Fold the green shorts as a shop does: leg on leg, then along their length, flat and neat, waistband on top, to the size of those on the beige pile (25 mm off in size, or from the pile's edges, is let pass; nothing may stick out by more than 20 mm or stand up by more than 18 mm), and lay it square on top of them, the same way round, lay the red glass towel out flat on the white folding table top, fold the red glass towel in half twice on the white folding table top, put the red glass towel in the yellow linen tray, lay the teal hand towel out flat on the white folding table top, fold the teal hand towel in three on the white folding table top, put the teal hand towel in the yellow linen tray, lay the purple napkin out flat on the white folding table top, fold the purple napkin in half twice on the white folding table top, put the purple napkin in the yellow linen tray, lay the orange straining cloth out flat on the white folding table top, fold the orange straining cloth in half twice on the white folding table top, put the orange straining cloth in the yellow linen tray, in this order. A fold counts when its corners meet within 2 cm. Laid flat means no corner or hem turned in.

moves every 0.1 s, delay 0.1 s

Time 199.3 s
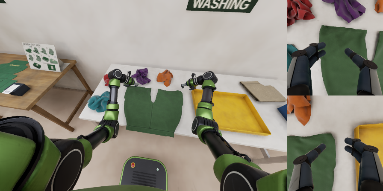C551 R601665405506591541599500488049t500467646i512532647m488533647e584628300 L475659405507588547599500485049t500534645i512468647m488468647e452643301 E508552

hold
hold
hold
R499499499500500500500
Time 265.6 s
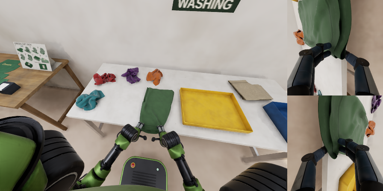C552 R528690318487565575494424565012t500486646i512514647m488515647e567653209 L494691323535566566475575438015t500515646i512483646m488483646e426653230 E508552

Rt500506500i500495500m500494500 Lt500495500i500504500m500504500
Rt500506500i500495500m500494500 Lt500495500i500504500m500505500
Rt500506500i500495500m500494500 Lt500494500i500504500m500505500
Rt500507499i500494499m500493499 Lt500494500i500505500m500505500
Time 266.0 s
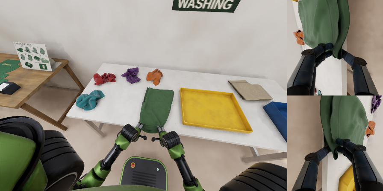C552 R528690318487565575494424565001t500491646i512509647m488510647e567653209 L494691323535566566475575438006t500510646i512487646m488486647e426653229 E508552

Rt500503499i500493499m500492499 Lt500493499i500505500m500506500
Ri500492499m500491498 Lt500497499i500506500
Rm500496498 Li500507499m500508499
Rt500512495i500493496m500491496 Li500508499m500509499
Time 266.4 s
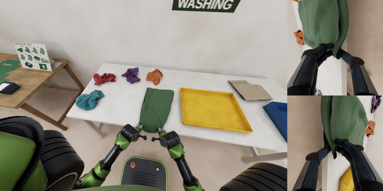C552 R528690318487565575494424565000t500490648i512507648m488507649e567653209 L494691323535566566475575438003t500509647i512489648m488489648e426653230 E508552

Rt500524488i500484491m500482491 Li500508498m500509498
Rt500534478i500476485m500474485 Li500508498m500510498
Rt500535476i500473484m500472483 Li500504498m500506497
Lt500482491i500513494m500514493
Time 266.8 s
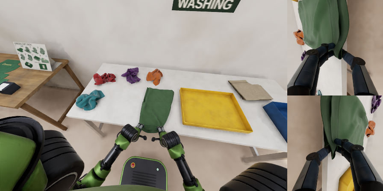C552 R528690318487565575494424565000t500493646i512506647m488506647e567653209 L494691323535566566475575438002t500511648i512492648m488492649e426653229 E508552

Ri500474485m500473484 Lt500471483i500521489m500522488
Lt500464476i500528484m500529483
hold
hold
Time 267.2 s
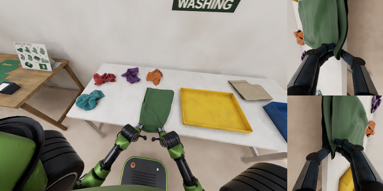C552 R528690318487565575494424565000t500494646i512506647m488506647e567653209 L494691323535566566475575438000t500509646i512493647m488493648e426653229 E508552

hold
Rt500532478i500475486m500474485
Rt500521486i500485491m500484490
Rt500500496i500502497m500502497
Rt500487499i500513499m500513499
Rt500484500i500515500m500515500
Rt500483501i500515501m500516501
Rt500493501i500507501m500507501
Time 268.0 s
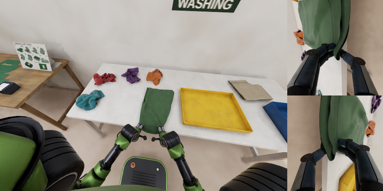C552 R528690318487565575494424565018t500482645i512517646m488517646e567653209 L494691323535566566475575438000t500509646i512493647m488493648e426653229 E508552

Rt500499501i500502501m500501501
Ri500499500
hold
Rt500501500i500499500m500499500
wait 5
R500500497
R500500493t500499500i500501500m500501500
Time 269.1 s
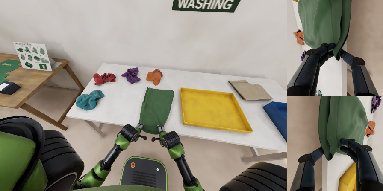C552 R528690318487565575494424565024t500479646i512520647m488520647e567653209 L494691323535566566475575438000t500509646i512493647m488493648e426653229 E508552

R500500489500499500500
R501500486t500496500i500504500m500504500
R501501485t500496500i500504500m500504500
R501502486
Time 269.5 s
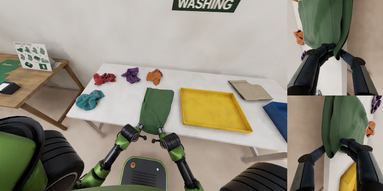C552 R528691315486565575494424565027t500477646i512521647m488521647e569652206 L494691323535566566475575438000t500509646i512493647m488493648e426653229 E508552

R500507492t500493500i500507500m500507500
R500511498t500497500i500503500m500504500
R499511505t500491500i500509500m500509500
R499508510t500497500i500503500m500503500
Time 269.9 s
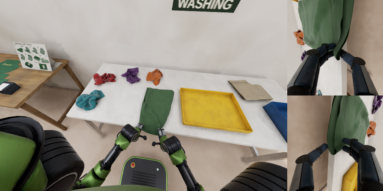C552 R528693312486565575494424565039t500471646i512527647m488527647e571650204 L494691323535566566475575438000t500509646i512493647m488493648e426653230 E508552

R499504513t500494500i500507500m500506500
R499501515t500498500i500503500m500503500
R500499516t500496500i500505500m500505500
R500497515t500501500i500499500m500499500
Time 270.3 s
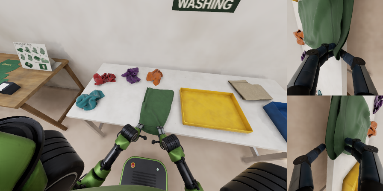C552 R528695316486565575494424565050t500466646i512533647m488533647e568652206 L494691323535566566475575438000t500509646i512493647m488493648e426653229 E508552

R499492510
R499489505t500510498i500492499m500492498
R499488501t500520494i500485497m500484496
R499490499t500529489i500477494m500477493
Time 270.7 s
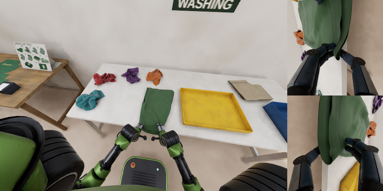C552 R528693320486565575494424565047t500467646i512532647m488532647e566653210 L494691323535566566475575438000t500509646i512493647m488493648e426653229 E508552

Rt500520493i500483496m500483496
R500497499t500507499i500492499m500492499
Rt500497504i500500501m500499502
Rt500495505i500502503m500502503
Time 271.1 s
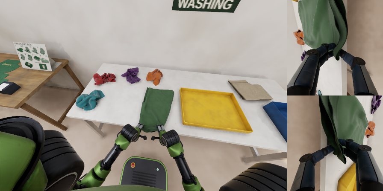C552 R527690320486565575494424565006t500491638i512513643m488513642e566654210 L494691323535566566475575438000t500509646i512493647m488493648e426653229 E508552

Rt500496504i500502502
Rt500497503i500502502m500502502
hold
Rt500499501
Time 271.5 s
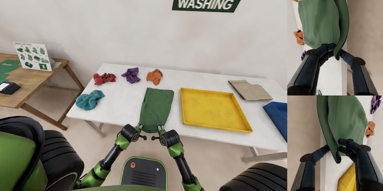C552 R528690320486565575494424565015t500484644i512516646m488516646e566654210 L494691323535566566475575438000t500509646i512493647m488493648e426653229 E508552

Rt500501500i500499500m500498500
Rt500511496i500491497m500491497
Rt500521489i500483493m500483493
Rt500527484i500478490m500478490
Ri500481491m500481491
Rt500522487i500482492
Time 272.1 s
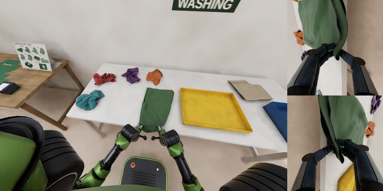C552 R527690320486565575494424565001t500492641i512510643m488510644e566654210 L494691323535566566475575438000t500509646i512493647m488493648e426653229 E508552

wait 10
R500495500499500500500 L500494500500500499500
R500490501499501501500 L500489501500499499500
R500482502499502502500 L500481503499498498500
R501477504499503503500 L500476504498498498500
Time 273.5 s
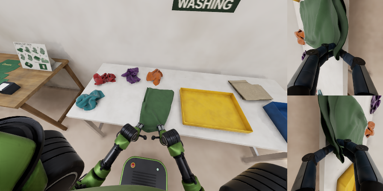C552 R527688320486566574495425566001t500492641i512509643m488510644e565654211 L494688323535566567476575438000t500508646i512493647m488493648e426653229 E508552

R501473505498503503500 L500472507498498498500
R501473507498503503500 L501472508498497498500
R500473508498503503500 L501472509498497497500
R501474508499504503500 L501472510498497497500
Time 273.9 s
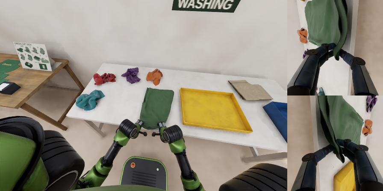C552 R528679322486567573500426567001t500492641i512509643m488510644e563655215 L494679326535567566480574436000t500508646i512493647m488493648e430655232 E508552

R501473509500504504500 L501473510499497496500
R502474510501504505500 L501473511500496496500
R502474512502504505500 L502474511501496495500
R502475512503504505500 L502474513502496494500
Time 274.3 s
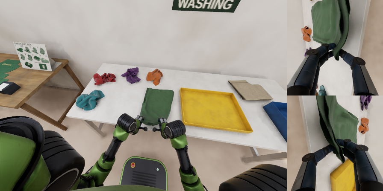C552 R528670325486566574507426567001t500492641i512509643m488510644e560657220 L494670330535566567487574434000t500508646i512493647m488493648e434656237 E508552

R502475514505505506500 L502475515503495493500
R502475515505505506500 L501476516503495493500
R502477517505505506500 L502477516503495493500
R502478517505505506500 L502478517503496493500t500467478
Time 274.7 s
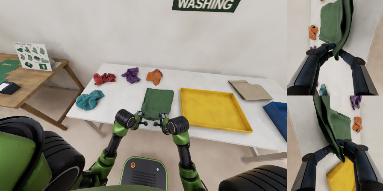C552 R529661331486561578516424563001t500492641i512509643m488510644e558658225 L495661335537561570496577436000t500508646i512493647m488493648e438658242 E508552

R502479518505504506500 L502479518503496493500
R502480519505504506500 L503480519503495493500
R502480520504504506500 L503481520503495493500
R502481521504504505500 L503482520503496494500
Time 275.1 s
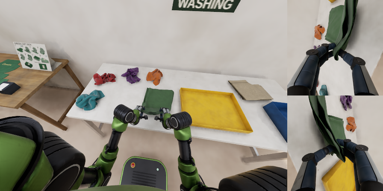C552 R530654338486556582524422557001t500492641i512509643m488510644e556658232 L496654342538555574506578438000t500508646i512493647m488493648e442658247 E508552

R502482522503504505500 L502482522502497494500
R503484523503503504500t500521488 L502483522502497495500
R502485523502503504500m500481491 L502484523501497495500
R503486523502503504500 L503486524501497496500
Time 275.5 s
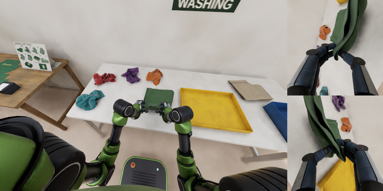C552 R531648346487552584531421553001t500492641i512509644m488510644e554659240 L497648350538551577514579441000t500508646i512493647m488493648e445659254 E508552

R503487523502503504500 L503487525501497496500
R503488523502502503500 L503488524501497496500
R502490520502502503500 L502490520501498496500
R502493516 L502492516
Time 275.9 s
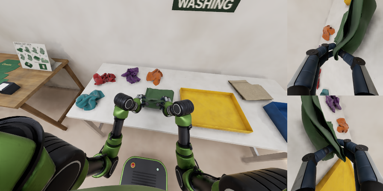C552 R532644354487550586536422551001t500492641i512509644m488510644e553658249 L498644359538549579520579442000t500508646i512493647m488493648e448658262 E508552

R501495509 L501495509501499498500
R501497503501501501500
hold
hold
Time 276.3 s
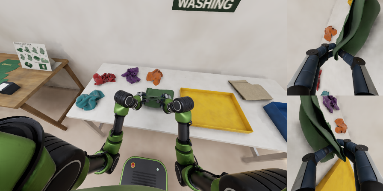C552 R532643358488549586538422549000t500492641i512509644m488510644e553657253 L498642362538547580522579443000t500508646i512493647m488493648e450658266 E508552

hold
hold
hold
R499499499
hold
R499499498
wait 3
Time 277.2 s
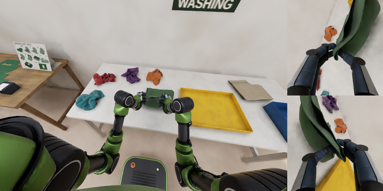C552 R532643357488548587539422549000t500492641i512509644m488510644e553658252 L498642362538547580522579443000t500508646i512493647m488493648e450658266 E508552

hold
B501500500
B508500500
B520500500
B534500500
B544500500
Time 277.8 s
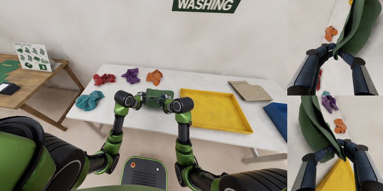C552 R532642359488548587539422549000t500492641i512509644m488510644e553658256 L498642364538547580523579443000t500508646i512493647m488493648e450658269 E508552

B549500500
B547500500
B540500500
B528500500
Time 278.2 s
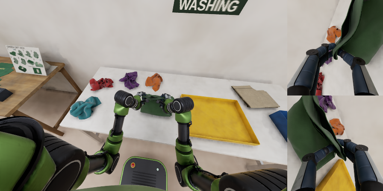C552 R534643357487549586539422549000t500492641i512509644m488510644e555657251 L500642362538547580523579442000t500508646i512493647m488493648e452657264 E508552

B514500500
hold
hold
hold
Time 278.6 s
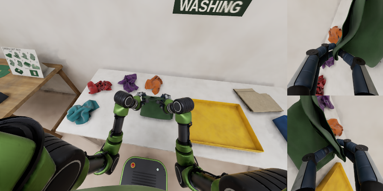C552 R534644351488548587539422549000t500492641i512509644m488510644e554659245 L500644356539547579522579442000t500508646i512493647m488493648e451659259 E508552

hold
hold
L500500501
hold
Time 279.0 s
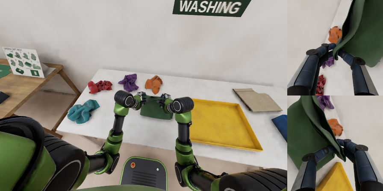C552 R532642355488548587539422549000t500492641i512509644m488510644e553657249 L499641359538547580522579443000t500508646i512493647m488493648e450657263 E508552

hold
hold
hold
hold
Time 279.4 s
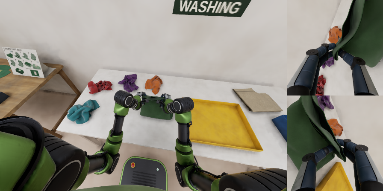C552 R532642354488548587539422549000t500492641i512509644m488510644e553657249 L499641359538547580522579443000t500508646i512493647m488493648e450657263 E508552

hold
hold
hold
hold
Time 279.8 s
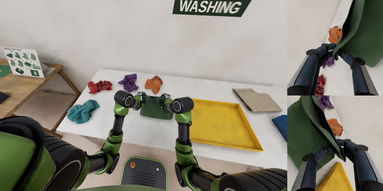C552 R532642354488548587539422549000t500492641i512509644m488510644e553657249 L499641359538547580522579443000t500508646i512493647m488493648e450657262 E508552

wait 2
R500500503 L500501503
R501502508499499500500 L501502509499501500500
R502504515498498500500 L502504516498502501500
R503506521497497500500 L502506521497503501500
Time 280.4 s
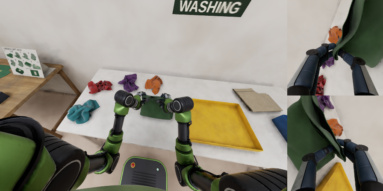C552 R532642356488549587539422549000t500492641i512509644m488510644e553657250 L499642360538547579522579442000t500508646i512493647m488493648e450657264 E508552

R504507524497497500500 L502508524497503501500
R504508524497497500500 L503509525497503501500
R503509522497497500500 L503510524497503501500
R503510521497497500500 L503511523497503501500
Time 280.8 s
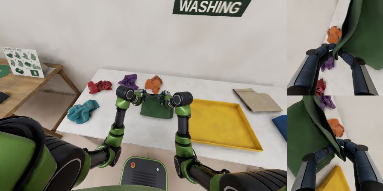C552 R534645363485552584537424553001t500492641i512509644m488510644e553655257 L500645368541551576519577439000t500508646i512493647m488493647e452655271 E508552

R504511521497497501500 L502511523497503501500
R504512522497497501500 L502512523496502501500
R504514522495498500500 L503513523495502501500
R503514522494499500500 L503514522494501501500
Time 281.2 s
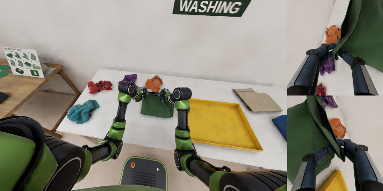C552 R535649371481555581535426558001t500492641i512509644m488510644e554653264 L501649377543554572516574435000t500508646i512493647m488493647e454653278 E508552

R502515521493499500500 L502515520493501502500
R502516520493499500500 L502516519493501502500
R502516519492499500500 L502517519493501502500
R502517518492499501500 L502517519493501502500
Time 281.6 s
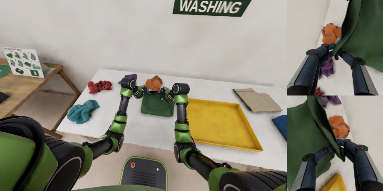C552 R536655379480561577534431564001t500492641i512509644m488510644e554650272 L502655384543561567513569429000t500508646i512493647m488494647e455650286 E508552

R502518518493499501500 L502518518493501502500
R502520517493499500500 L502519517493501502500
R502520516493499500500 L502520516493501502500
R502521515492499500500 L502521516493501503500
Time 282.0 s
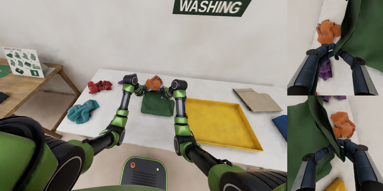C552 R536662386478568570534437570001t500492641i512509643m488510644e555647279 L502662391542567561511563423000t500508646i512494647m488494647e457647293 E508552

R502521514490499499500t500522487 L502521515491501504500
R502521514488498498500 L503522514489502506500
R502522513487498497500 L503522513488503506500
R502522512487497497500 L503523512488503507500
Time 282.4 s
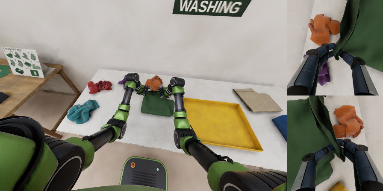C552 R537670391478576562532446578000t500492641i512509643m488510644e555642287 L503670396540575553507555417000t500508646i512494647m488494647e459642301 E508552

R502522511487497498500 L502523511488502507500
R502522510487497498500 L501523510488502507500
R501523509487498497500 L501523509488503506500
R501523508488498497500 L501523508489503506500
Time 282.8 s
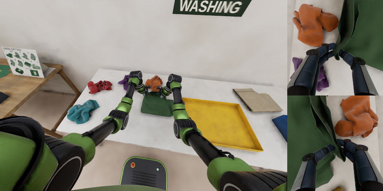C552 R538679395478585548527458587000t500492641i512509643m488510644e555634297 L504679400535585539500542409000t500508646i512494647m488494647e462633311 E508552

R500520506490498498500 L500520506491502506500
R501514504492498498500 L500515503493502505500
R500507501 L500508501496501503500
R500502499
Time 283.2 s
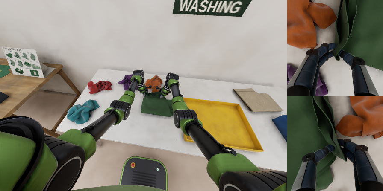C552 R538686398480591536524469592000t500492641i512509643m488510644e554623307 L504687403530591528495531405000t500508646i512494647m488494647e465623320 E508552

hold
L499499498
hold
Lt500467479i500526486m500527485
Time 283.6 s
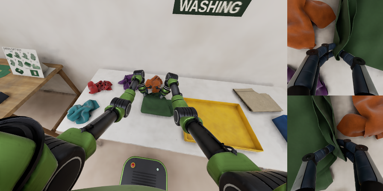C552 R538687398481592534523470593000t500492641i512509643m488510644e554622308 L504687403529592526494529405000t500508646i512494647m488494647e466621322 E508552

Rt500513493i500490496m500489495 Lt500478486i500516490m500517490
Rt500497501i500503501m500502500 Lt500498496i500498497m500498497
Rt500486504i500513503m500512502 Lt500514499i500485499m500485499
Rt500484504i500514503m500514503 Lt500517500i500483500m500483500
Rt500483503i500514502m500514502 Lt500518502i500483501m500483501
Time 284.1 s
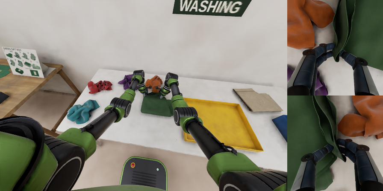C552 R538687398481592534523470593013t500485644i512515645m488515645e554622308 L504688403529592526494529405009t500513644i512487645m488487646e466621322 E508552

Rt500493501i500506501m500506501 Lt500509501i500492501m500491501
Rt500499500i500501500 Lt500502500i500498500m500498500
Rm500499500 Lt500498500
Rt500504499i500496499m500496499 Lt500498500i500502500
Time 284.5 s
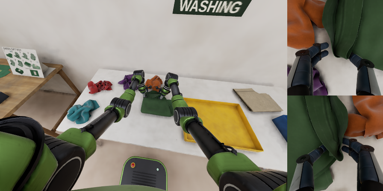C552 R538687398481592534523471593032t500475645i512524647m488524647e554622308 L504688403529592526494529405033t500526645i512475646m488476647e466621322 E508552

Rt500509497i500492498m500492498
Rt500511497i500491498m500491498
Rt500506498i500495499m500494499
Rt500502500m500498500
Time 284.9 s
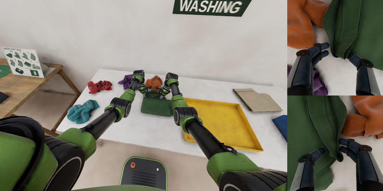C552 R538687398481592534523471593016t500484643i512517645m488517645e554622308 L504688403529592526494529405030t500524645i512477646m488476646e466621322 E508552

Rt500499501
Rt500498502i500501501m500501501
Rt500498502
Rt500498501m500501501
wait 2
L500499498
R500498498 L500498497
hold
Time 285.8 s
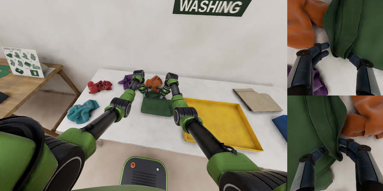C552 R538687398481592534523471593019t500481645i512517646m488517646e554622308 L504688403529592526494529405030t500524645i512477646m488476646e466621322 E508552

hold
R500499498
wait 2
Rt500499500i500501500m500501500 Lt500502500i500498500m500499500
Rt500496501i500504501m500504501
Rt500494501i500507501m500507501
Rt500493500i500507500m500507500 Lm500499500
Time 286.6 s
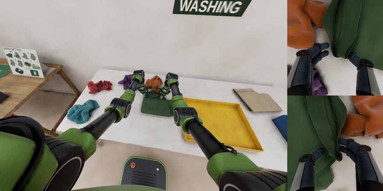C552 R538687398481592534523471593021t500480645i512518646m488518646e554622308 L504687403529592526494529405032t500525645i512476646m488476646e466621321 E508552

Ri500505500
hold
Rt500499500
hold
